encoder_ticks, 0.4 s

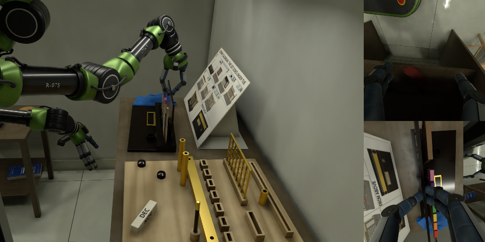R joints -54 64 50 -30 -95 -133, 530 312 960, -11 -7 -99, -99 5 10, 0, tips 0 -9 145, 12 8 146, -12 8 146. L joints 5 -55 135 -46 -58 -66, 232 296 682, 48 0 -88, 0 100 -1, 126, tips 0 72 146, 12 -71 147, -12 -71 147. Torso joints 478. Base. Camera 387 -759 1423, 16 86 -48, 99 -14 7
1435,2774,2613,1703,964,539,0,0,-9,145,12,8,146,-12,8,146,2100,1420,3587,1527,1384,1294,126,0,72,146,12,-71,147,-12,-71,147,478,0,0,2048

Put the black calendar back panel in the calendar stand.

1451,2791,2569,1743,984,548,0,0,5,137,12,-5,140,-12,-4,141,2099,1420,3587,1526,1384,1294,125,0,72,145,12,-70,147,-12,-71,147,478,0,0,2048
